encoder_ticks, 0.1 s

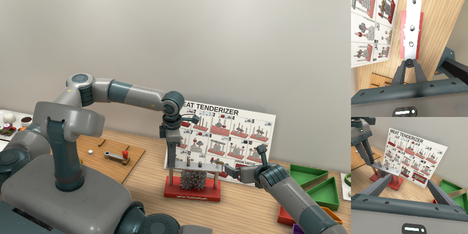R joints 96 77 -98 128 -111 32 -156, 608 -274 228, 65 53 -54, 63 -78 0, 128. L joints 94 18 -91 98 -86 90 -153, 580 10 150, 0 0 -100, -80 -59 1, 27. Torso joints 726. Base. Camera -460 -565 1169, 73 39 -57, 49 -87 2
3138,2921,929,3505,791,2414,268,128,3115,2251,1017,3162,1067,3069,302,27,726,0,0,2048

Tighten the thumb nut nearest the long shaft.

3137,2920,929,3505,790,2413,268,128,3114,2251,1015,3167,1061,3068,280,0,726,0,0,2048
